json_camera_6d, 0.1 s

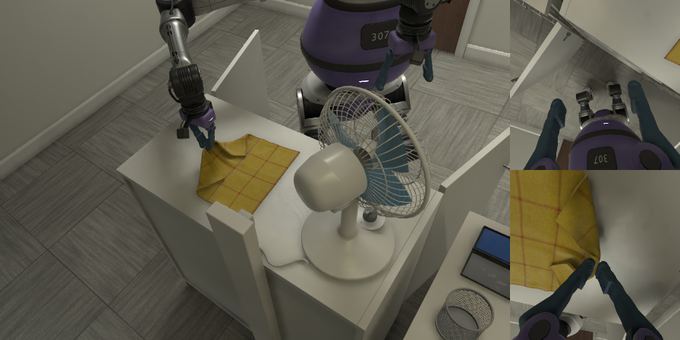R -133 -74 1087, 13 65 75, -82 -35 45, 5. L 348 -211 921, 13 65 75, -98 18 1, 100. Camera 1617, -13 -65 -75
{"right": {"position": [-0.133, -0.074, 1.087], "rotation": [-0.551, 0.676, -0.490, -0.824, -0.348, 0.447], "gripper": 0.005}, "left": {"position": [0.348, -0.211, 0.921], "rotation": [0.126, 0.740, -0.661, -0.984, 0.179, 0.013], "gripper": 0.100}}

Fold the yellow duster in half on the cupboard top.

{"right": {"position": [-0.147, -0.060, 1.119], "rotation": [-0.551, 0.676, -0.489, -0.824, -0.349, 0.446], "gripper": 0.007}, "left": {"position": [0.348, -0.211, 0.921], "rotation": [0.125, 0.740, -0.661, -0.984, 0.179, 0.013], "gripper": 0.100}}
